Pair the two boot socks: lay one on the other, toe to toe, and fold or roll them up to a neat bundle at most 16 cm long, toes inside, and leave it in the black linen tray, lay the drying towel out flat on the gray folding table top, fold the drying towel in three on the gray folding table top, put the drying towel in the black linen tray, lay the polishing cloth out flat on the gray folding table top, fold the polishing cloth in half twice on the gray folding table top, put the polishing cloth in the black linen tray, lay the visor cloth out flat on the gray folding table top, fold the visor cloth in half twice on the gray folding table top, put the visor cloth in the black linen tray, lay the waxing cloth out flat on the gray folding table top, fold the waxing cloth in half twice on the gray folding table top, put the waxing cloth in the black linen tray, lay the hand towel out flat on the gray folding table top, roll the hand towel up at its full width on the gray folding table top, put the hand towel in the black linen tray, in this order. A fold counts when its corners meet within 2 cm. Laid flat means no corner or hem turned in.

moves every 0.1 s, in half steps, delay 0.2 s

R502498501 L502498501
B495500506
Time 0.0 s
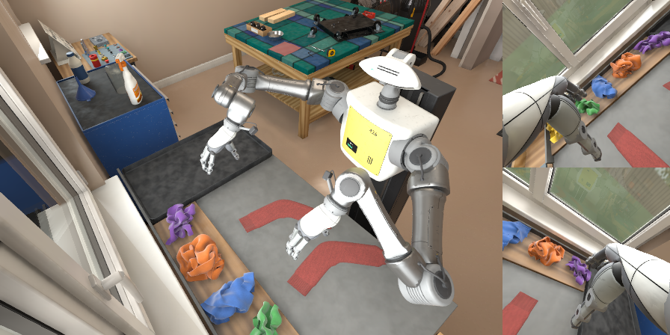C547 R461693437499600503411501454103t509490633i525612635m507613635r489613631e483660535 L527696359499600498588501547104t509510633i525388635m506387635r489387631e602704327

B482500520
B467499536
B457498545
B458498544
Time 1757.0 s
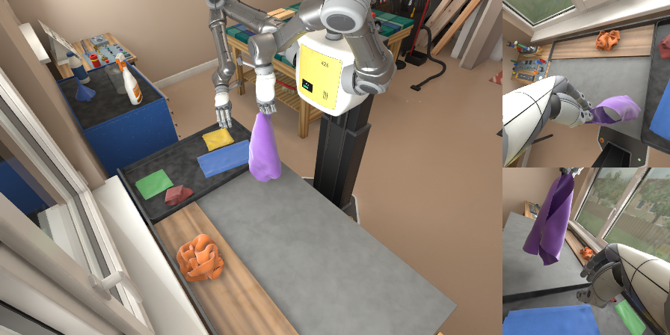C547 R459713524508593465491466406025t515530634i525572635m506572635r488572631e456610625 L503661478518592535505464593000t518450634i525441637m506449636r489448632e552561432

Lt502481492
Lt502481492
L503500500500504500500t502481492
L503500500500510500500t502481492
L503504500499518502500t502482492
L503506500500524503500t502482492
L503510500502530501500t502481492
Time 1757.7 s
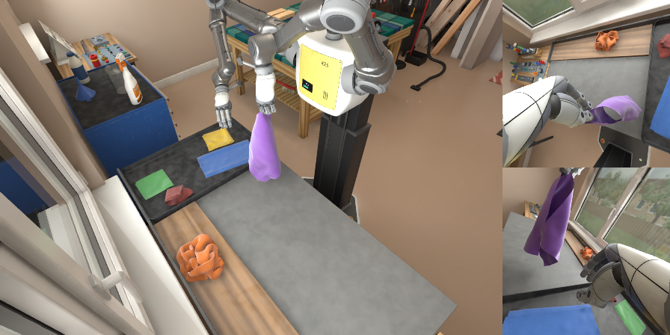C547 R459713524508593465491466406025t515530634i525572635m506571635r488572631e456610625 L503662478519592534508464593000t518450634i525441637m506449636r489448632e552561432

L502512497500532500500t502481492
L502516494500528500500t502481492
L500516493500522500500t502481492
L499520487500516500500t502481492
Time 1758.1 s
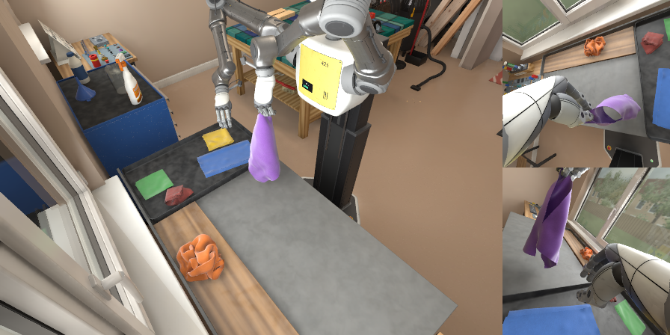C547 R459713524508593465491466406025t515530634i525572635m506572635r488572631e456610625 L503664478525592529527464589000t518450634i526441637m506449636r489448632e551563430

L501524478502510501500t502481492
L501528471502506501500t502481492
R504498498 L499528467500504503500t502481492e497518480
L499530467499504502500t502481492
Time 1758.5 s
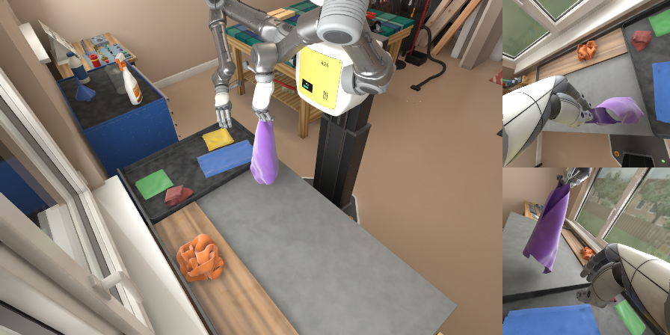C547 R459713524508593465491466406025t515530634i525572635m506572635r488572631e456610625 L502669475529592526538464585000t518450634i526441637m506449636r489448632e549567426

L496528471500504500500t502481492
L498528472500504500500t502481492
L499528470499504502500t502481492
L499528470499504502500t502481492
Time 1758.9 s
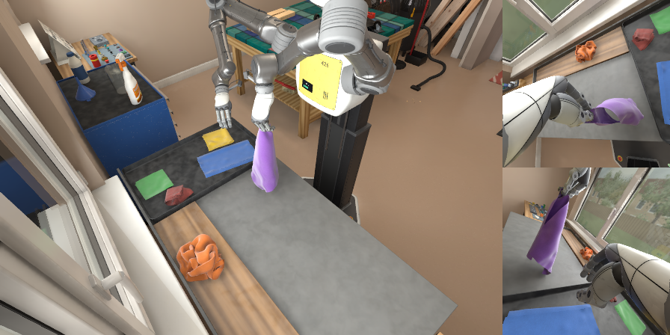C547 R459713524508593465491466406025t515530634i525572635m506571635r488572631e455610625 L501675469530592525541463584000t518450634i526441637m506449636r489448632e549571422

L499528470500504500500t502481492
L499526470502504501500t502481492
L499524470500504503500t502481492
L498526472499504502500t502481492
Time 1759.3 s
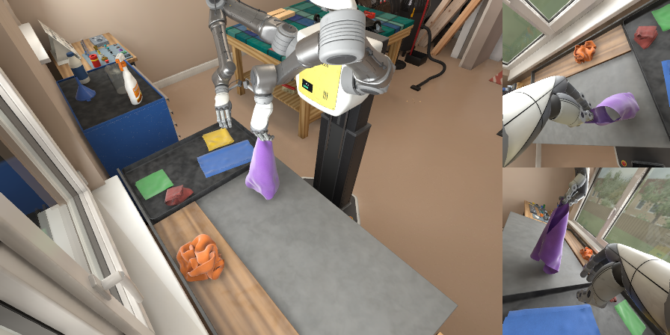C547 R459713524508593465491466406025t515530634i525572635m506571635r488572631e456610625 L500681463531592524544464582000t518450634i526441637m506449636r489448632e548576417

L498528472499504502500t502481492
L498528472500504500500t502481492
L499526470500504500500t502481492
L499526470500504500500t502481492
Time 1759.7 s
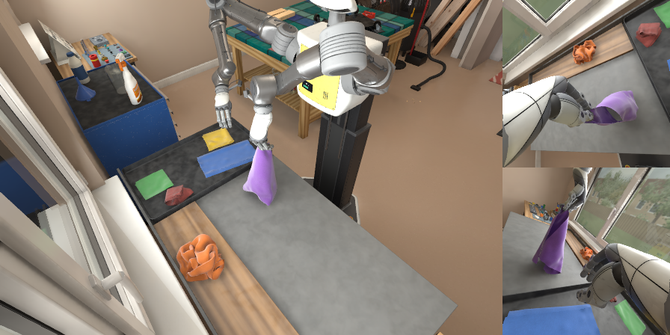C547 R459713524508593465491466406025t515530634i525572635m506572635r488572631e456610625 L499687456531592523546464581000t518450634i526441637m506449636r489448632e548580413

L498526472502504501500t502481492e500520486
L498528472502504501500t502481492
L498528472500506500500t502482492
L499526470500506500500t502482492
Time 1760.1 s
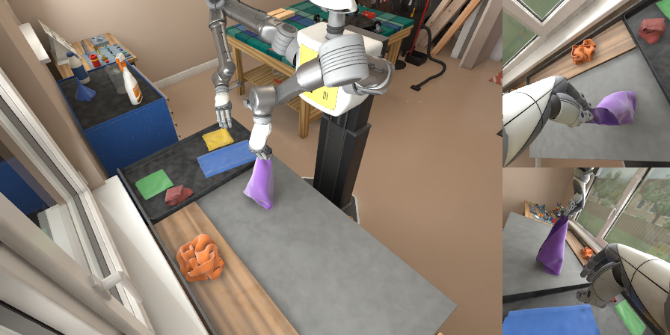C547 R459713524508593465491466406025t515530634i525572635m506572635r488572631e456610625 L498693450532592523548463579000t518450634i526441637m506449636r489448632e548585409

L499526470t502481492
L498526472502504501500t502481492
L497526473t502481492
L497524473500504500500t502481492
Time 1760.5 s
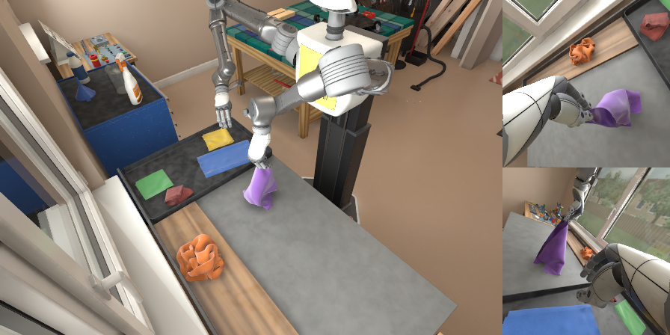C547 R459713524508593465491466406025t515530634i525572635m506571635r488572631e456610625 L497699444534591522551462577000t518450634i526441637m506449636r489448632e549590405

L498524472500506500500t502481492
L498526472t502481492
L499526470502504501500t502481492
L500524473503504500500t502481492
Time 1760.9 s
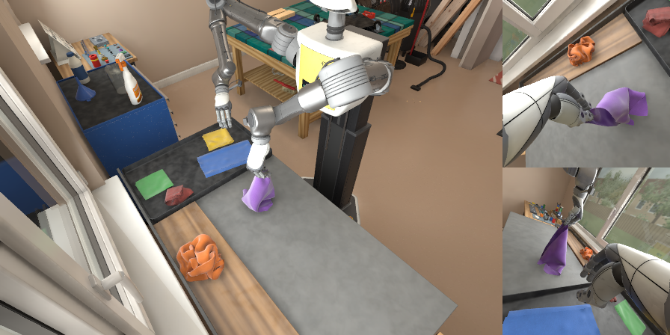C547 R459713524508593465491466406025t515530634i525572635m506572635r488572631e456610625 L496705438535591522553462575000t518450634i526441637m506449636r489448632e549594402

L501516478t502481492
L500510486500502500500t502481492
Lt502482492
Lt502482492
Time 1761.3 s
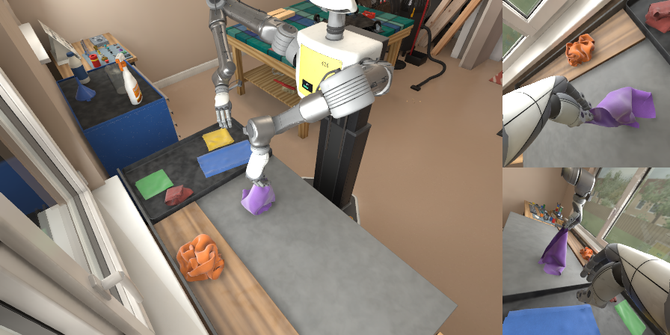C547 R459713524508593465491466406025t515530634i525572635m506572635r488572631e456610625 L495710433536591522555460573000t518450634i526441637m506449636r489448632e550599399

Lt502481492
Lt502481492
Lt502481492
R507500497501498498500 Lt502481492
R518504495503492495500 Lt502481492
R532510493509484491500 Lt502481492
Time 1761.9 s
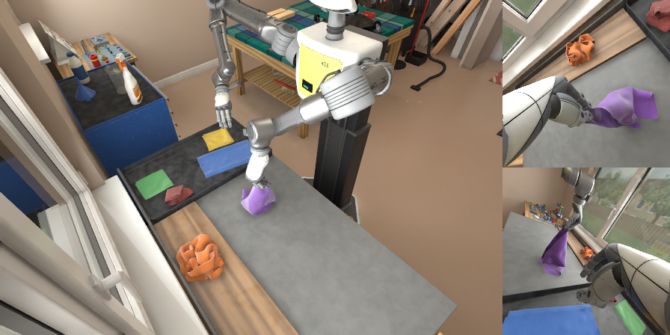C547 R459713524508593465491466406025t515530634i525572635m506571635r488572631e456610625 L495710432536591522556461573000t518450634i526441637m506449636r489448632e550599399

R546518493512478486500 Lt502481492
R558526494518472481500 Lt502481492
R567534498527466480500e462528456 Lt502481492
R571540503533462481500e460536450 Lt502481492
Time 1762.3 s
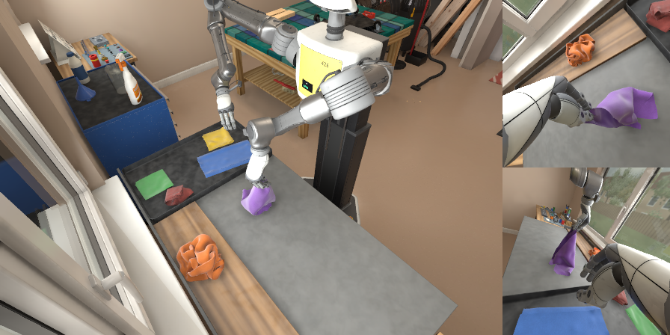C547 R465715524517594472499471404025t515530634i525572635m506572635r488572631e453612621 L495710432536591522556461573000t518450634i526441637m506449636r489448632e550599399

R572548509540462484500e456548445 Lt502481492
R566554514546466491500e457560440 Lt502482492
R554558511549472500500e457570436 Lt502482492
R538560502547478513500e463584435 Lt502481492
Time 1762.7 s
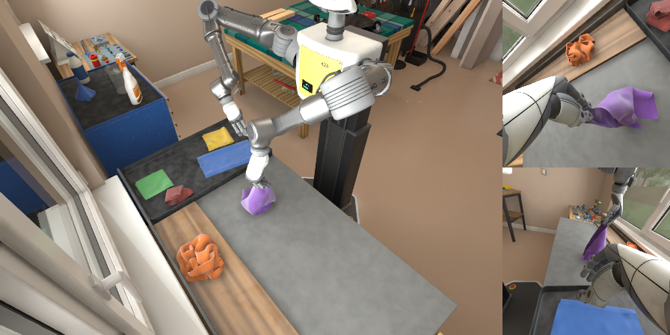C547 R479724526534594502522494403025t515530634i525572635m506572635r488572631e445619611 L495711432536591522556461573000t518450634i526441637m506449636r489448632e551599399

R522556486542488524500e469592437 Lt502481492
R511552466532500535500e479602439 Lt502481492e497500500
R502544445519514543500e489610443 Lt502481492
R498532426505528548500e498614447 Lt502481492
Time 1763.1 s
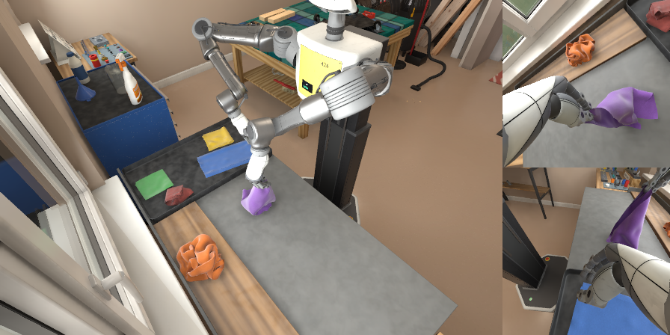C547 R487736529524589539537529411025t515530634i525572635m506572635r488572631e437635598 L495710432536591522556461573000t518450634i526441637m506449636r489448632e551599399

R496516412492540546500e508616454 Lt502481492
R495500403480550542500e518614461 Lt502481492
R493486405470556535500e526608467 Lt502481492
R490474413465560529500 Lt502481492
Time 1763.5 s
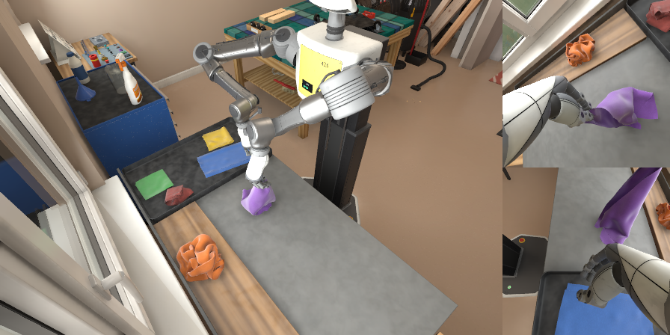C547 R486744514504590543509543410025t515530634i525572635m506572635r488572631e436659586 L495711432536591522556461573000t518450634i526441637m506449636r489448632e550599399

R488466426462560522500e532590479 Lt502481492
R488460440463556518500 Lt502481492
R488464458468548511500 Lt502481492
R489468470473538508500e526548491 Lt502482492
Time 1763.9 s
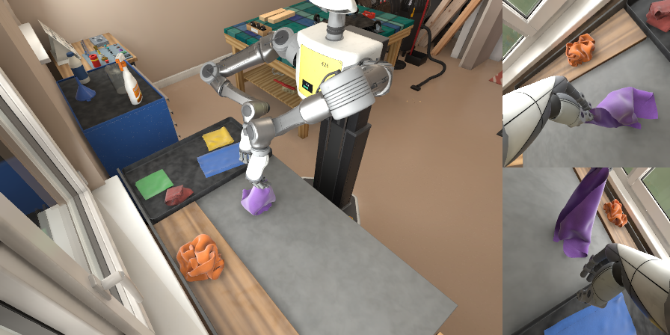C547 R483740494499598521461519410025t515530634i525572635m506572635r488572631e442680580 L495710432536591522556461573000t518450634i526441637m506449636r489448632e550599399

R491478481481526506500 Lt502482492
R496488492489516505500 Lt502481492
R500494497 Lt502481492
R503498500 Lt502481492
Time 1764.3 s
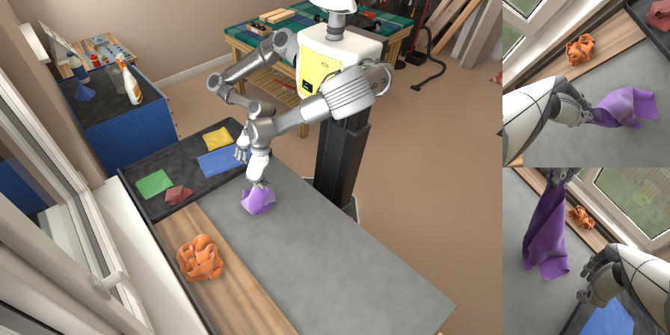C547 R481733485497600501436499423025t515530634i525572635m506572635r488572631e448690578 L495710432536591522556461573000t518450634i526441637m506449636r489448632e550599399

Lt502481492
Lt502481492
Lt502481492
Lt502481492
R500500503 Lt502481492
Lt502481492
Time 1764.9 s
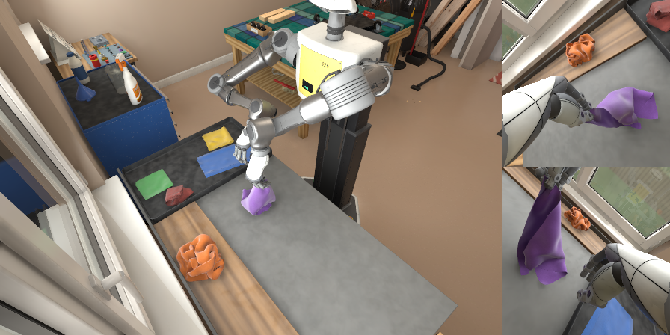C547 R481733485496600500434497425025t515530634i525572635m506572635r488572631e448692578 L495710432536591522556461573000t518450634i526441637m506449636r489448632e550599399

Lt502481492
R502498501 Lt502481492
Lt502481492
Lt502481492
R505502496t500499500i500501500m500501500r500501500 Lt502482492
R512508489 Lt502482492
R520518482 Lt502481492
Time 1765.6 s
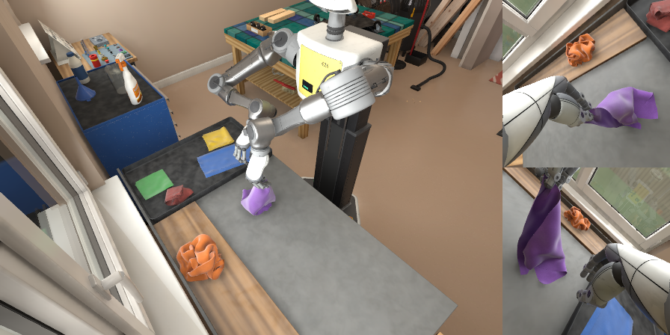C547 R480733485496600500434497425025t515530634i525572635m506572635r488572631e448691578 L495710432536591522556461573000t518450634i526441637m506449636r489448632e550599399

R529528476497500500500 Lt502481492
R533534474496502502500 Lt502481492
R533534474 Lt502481492
R527534475e520524472 Lt502481492
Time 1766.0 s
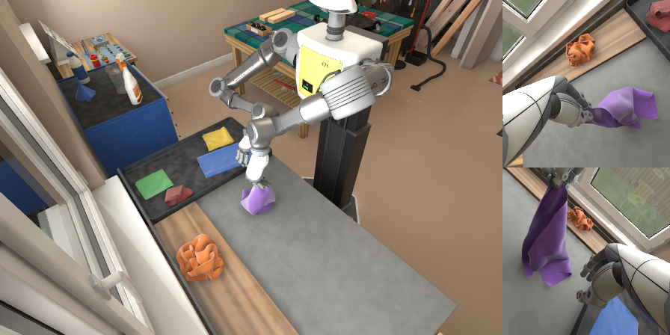C547 R484737481496600499434497425027t515529634i525573635m506572635r488573632e451696574 L495710432536591522556461573000t518450634i526441637m506449636r489448632e550599399

R523536477499500502500 Lt502481492
R519536479496500502500 Lt502481492
R517540483 Lt502481492
R516542484497502500500e518518485 Lt502481492
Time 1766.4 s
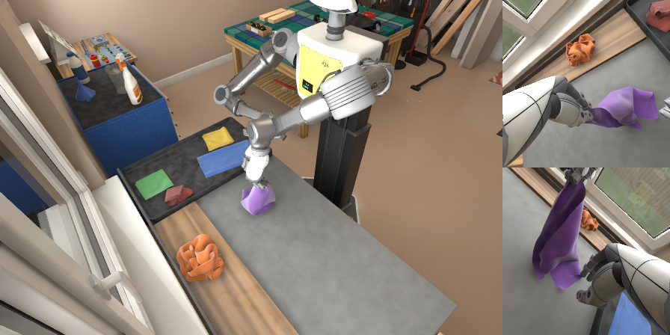C547 R489745476495600498433495426027t515529634i525573635m506572635r488573632e456702568 L495710432536591522556461573000t518450634i526441637m506449636r489448632e550599399

R513544485 Lt502481492
R510544485500502500500 Lt502481492
R507548490500502500500 Lt502481492
R505542496 Lt502481492
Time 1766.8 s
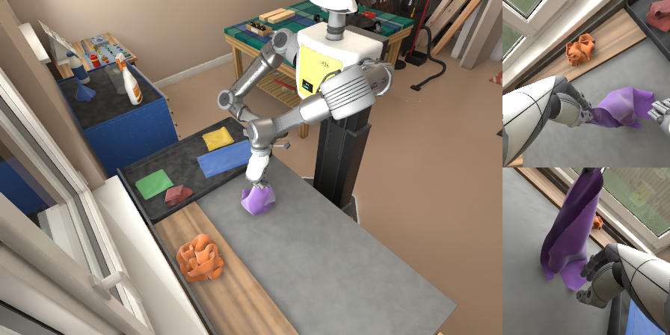C547 R493754472494600497432494427027t515529634i525573635m506572635r488573631e460707565 L495710432536591522556461573000t518450634i526441637m506449636r489448632e550599399

R503532502e506506502 Lt502481492
R503518502 Lt502481492
Lt502482492
Lt502482492
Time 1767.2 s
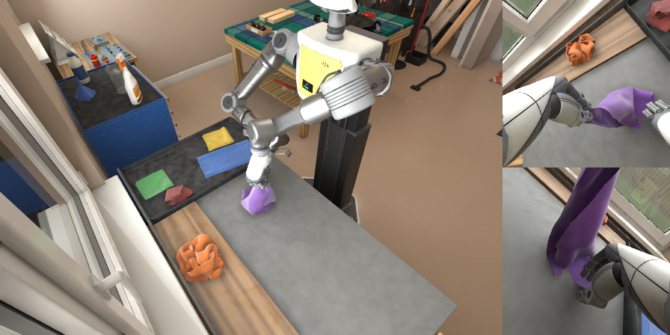C547 R494763471494600497432494427027t515529634i525573635m506572635r488573631e463710565 L495711432536591522556461573000t518450634i526441637m506449636r489448632e550599399

Lt502481492
Lt502481492
Lt502481492
Lt502481492
R500500503 Lt502481492
R498502506 Lt502481492
R498504506 Lt502481492
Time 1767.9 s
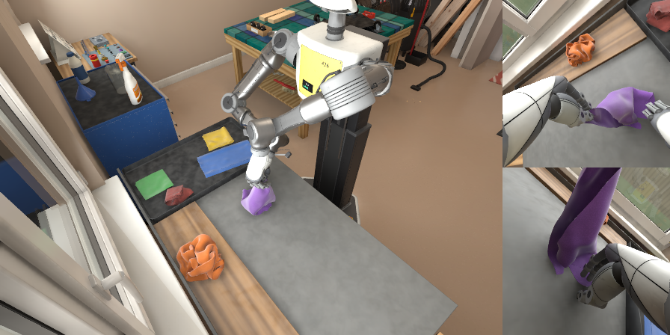C547 R494764471494600497432494427027t515529634i525573635m506572635r488573632e463710565 L495710432536591522556461573000t518450634i526441637m506449636r489448632e550599399

R499504504 Lt502481492
Lt502481492
Lt502481492
Lt502481492
Lt502481492
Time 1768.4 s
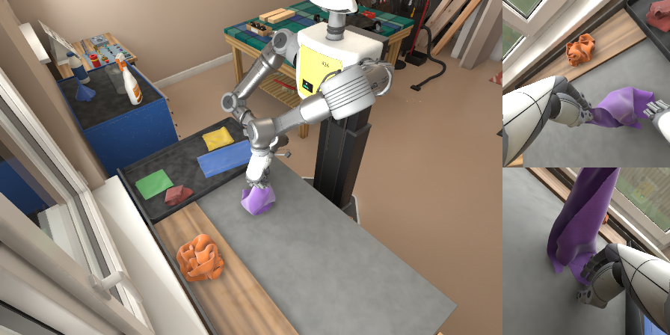C547 R493764471494600497432494427027t515529634i525573635m506572635r488573632e463710566 L495710432536591522556461573000t518450634i526441637m506449636r489448632e550599399

Rr500499500 Lt502481492
Rt500503500i500497500m500496500r500496500 Lt502481492
Rt501504500i500496500m500495500r500495500 Lt502481492
Ri500496500r500495500 Lt502482492
R499500502t501505500i500495500m500495500r500494500 Lt502482492
Ri500496500m500495500r500494500 Lt502481492
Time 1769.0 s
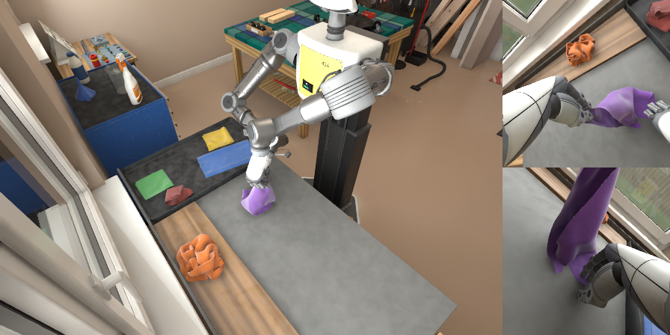C547 R493764471494600497432494427022t515531634i525570635m506569635r488569632e463710566 L495710432536591522556461573000t518450634i526441637m506449636r489448632e550599399

Rt501504500i500495500m500495500r500494500 Lt502481492
Rt501504500i500495500m500495500r500494500 Lt502481492
Rt501504500i500495500m500495500r500494500 Lt502481492
Rt501504500i500495500m500495500r500494500 Lt502481492
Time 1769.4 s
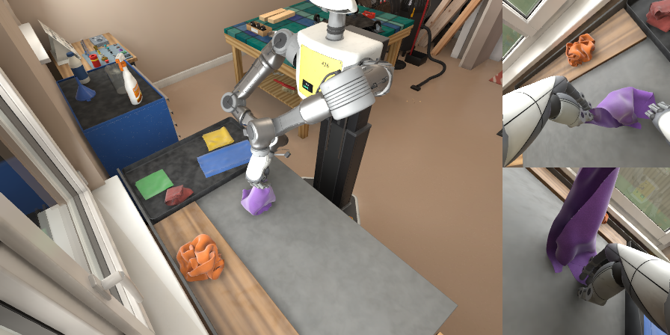C547 R493764471494600497432494427012t516535634i525564635m506563635r488562632e463710566 L495711432536591522556460573000t518450634i526441637m506449636r489448632e550599399

Rt501504500i500495500m500495500r500494500 Lt502481492
Rt501504500i500495500m500495500r500494500 Lt502481492
Rt501505500i500495500m500495500 Lt502481492
R502500501t501505500i500494499m500495500 Lt502481492
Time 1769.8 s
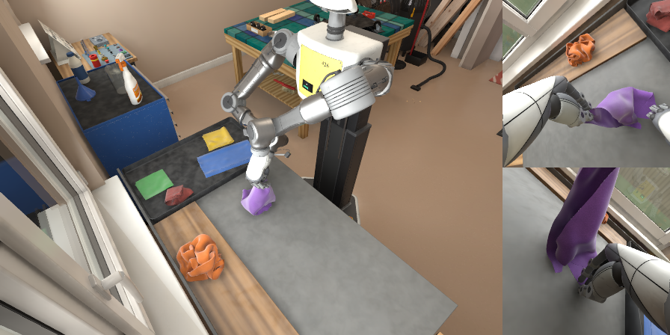C547 R493764471494600497432494427002t517539634i525558636m506557635r488555632e463710566 L495710432536591522556461573000t518450634i526441637m506449636r489448632e550599399

Rt501505500 Lt502481492
R502502501t501505500 Lt502481492
Rt501506500i499497499 Lt502481492
R502502501t501507499 Lt502481492
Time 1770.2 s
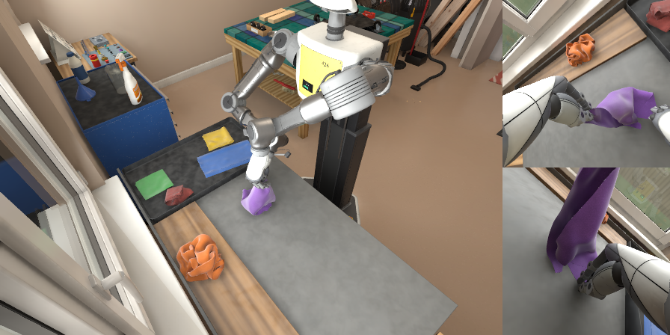C547 R493764471494600497432494427000t517543635i526554635m507552636r488551632e463710566 L495710432536591522556461573000t518450634i526441637m506449636r489448632e550599399

Rt501507498i498497499m500497499 Lt502481492
R500500500t501512496i498494498m500496498 Lt502481492
Rt502513495i498492497m499495497 Lt502481492
Rt501513495i498492497m499495497 Lt502482492
Rt501512495 Lt502482492
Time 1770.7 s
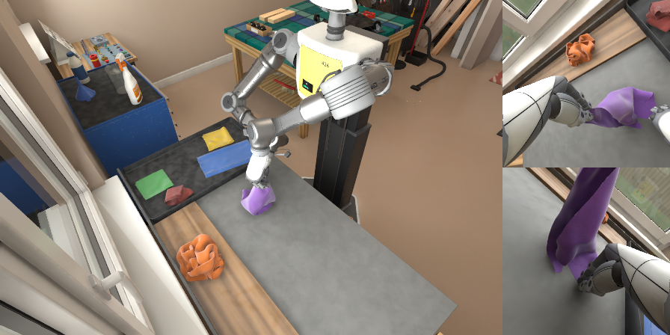C547 R493764471494600497432494427000t517545635i525555636m507553636r488551632e463710566 L495711432536591522556461573000t518450634i526441637m506449636r489448632e550599399

Rt501512496 Lt502481492
Rt501512496 Lt502481492
Rt501512496 Lt502481492
Rt501512496 Lt502481492
Rt501512496 Lt502481492
Rt502515495i497491497m500495498 Lt502481492
Rt502521492i497488495m500493497 Lt502481492
Rt502522491 Lt502481492
Rt502522491i497488495m499493496 Lt502481492
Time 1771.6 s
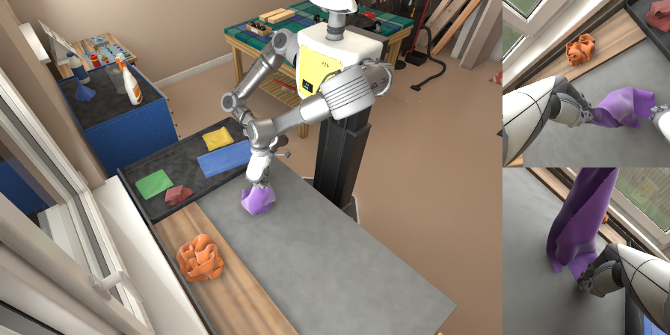C547 R493764471494600497432494427000t518545635i525554636m506552636r488551632e463710566 L495710432536591522556461573000t518450634i526441637m506449636r489448632e550599399

Rt502522491 Lt502481492
Rt502522491m499494496 Lt502481492
Rt502522491i495490496 Lt502481492
Rt502522491 Lt502481492
Rt502522491 Lt502481492
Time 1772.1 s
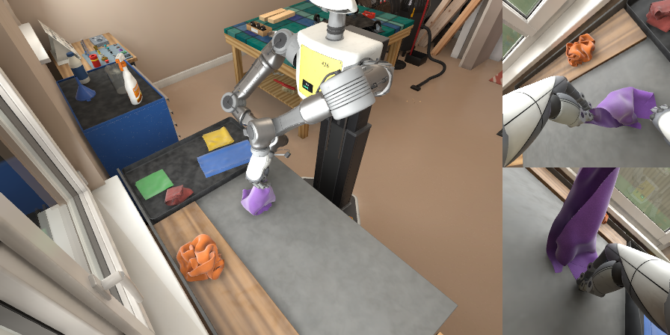C547 R493764471494600497432494427000t518545635i527551635m507551635r488551632e463710566 L495710432536591522556461573000t518450634i526441637m506449636r489448632e550599399

R502494501t502522491 Lt502481492
R499484502t502522491 Lt502481492
R495472504501500498500t502522491i497488495 Lt502482492
R493462507t502522491 Lt502482492
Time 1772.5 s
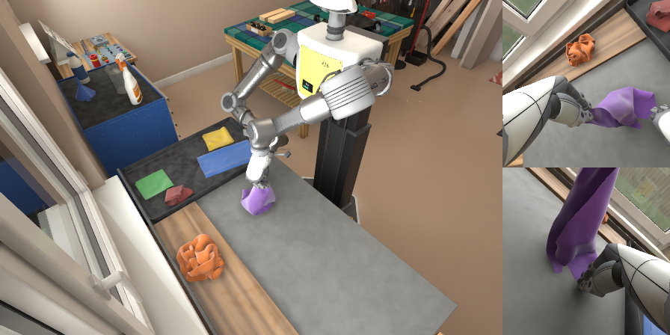C547 R493764471494600497432494427000t518545635i525553635m507551635r488551632e463710566 L495710432536591522556461573000t518450634i526441637m506449636r489448632e550599399

R493458507503500500500t502522491 Lt502481492
R491456506504500498500t500501500i500501500m500504500r500504500e479478495 Lt502481492
R491460506 Lt502481492
R494468505 Lt502481492
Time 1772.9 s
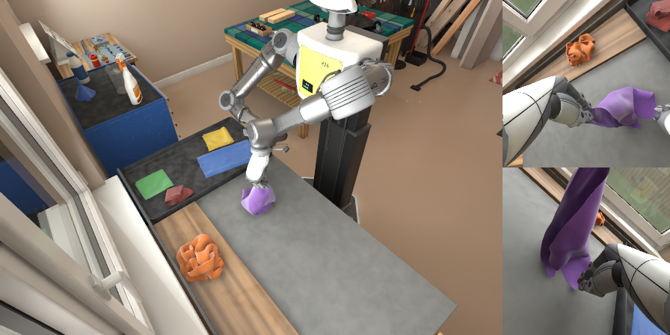C547 R491756472495600498432495427000t518546635i525554636m507551635r488551632e461708567 L495710432536591522556461573000t518450634i526441637m506449636r489448632e550599399

R499480504t500503499i499497499m499500500 Lt502481492
Rt501505498i499496498m500499499 Lt502481492
R502498501t501506498 Lt502481492
Rt501508497i499495498m500498499 Lt502481492
